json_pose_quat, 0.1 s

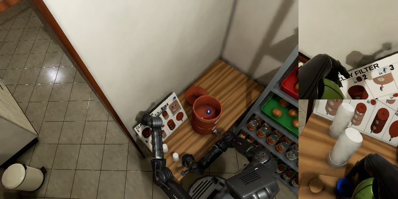R 380 6 22, 5 13 -99, 94 -34 0, 21, tips 15 22 124, 15 72 125, 6 44 74, -10 40 66, -21 39 60. L 679 25 369, -3 -14 -99, -98 -19 5, 30, tips 15 -16 124, 15 -77 125, 7 -44 74, -10 -40 66, -21 -39 59. Base. Camera 194 260 1645, 42 -23 -88, -67 -74 -13
{"right": {"position": [0.380, 0.006, 0.022], "rotation": [0.039, -0.816, -0.574, -0.057], "gripper": 0.021, "thumb": [0.015, 0.022, 0.124], "index": [0.015, 0.072, 0.125], "middle": [0.006, 0.044, 0.074], "ring": [-0.010, 0.040, 0.066], "little": [-0.021, 0.039, 0.060]}, "left": {"position": [0.679, 0.025, 0.369], "rotation": [0.064, 0.770, -0.634, 0.034], "gripper": 0.030, "thumb": [0.015, -0.016, 0.124], "index": [0.015, -0.077, 0.125], "middle": [0.007, -0.044, 0.074], "ring": [-0.010, -0.040, 0.066], "little": [-0.021, -0.039, 0.059]}, "base": [0.000, 0.000, 0.000]}

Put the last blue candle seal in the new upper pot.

{"right": {"gripper": 0.005, "thumb": [0.016, 0.028, 0.123], "index": [0.016, 0.065, 0.124], "middle": [0.006, 0.044, 0.072], "ring": [-0.010, 0.040, 0.064], "little": [-0.021, 0.039, 0.058]}, "left": {"position": [0.679, 0.024, 0.369], "gripper": 0.029, "index": [0.015, -0.078, 0.125], "ring": [-0.010, -0.041, 0.065], "little": [-0.022, -0.039, 0.059]}}
